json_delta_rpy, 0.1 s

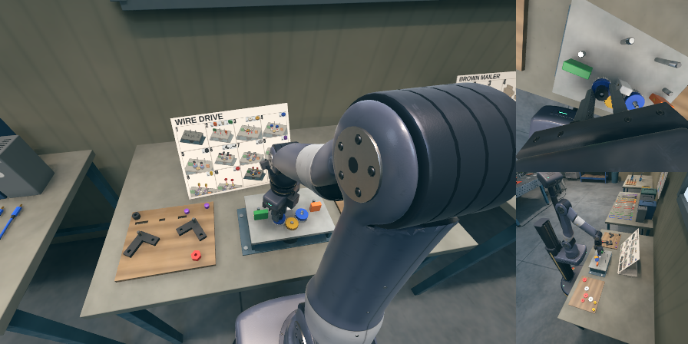R 374 14 115, 0 0 -100, 65 -76 0, 29. Base. Head -10 46. Camera 20 140 677, 69 -12 -72, -17 -99 0

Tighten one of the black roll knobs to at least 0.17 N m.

{"arm": {"rotation": {"roll": 0.0, "pitch": 0.0, "yaw": 12.1}}}
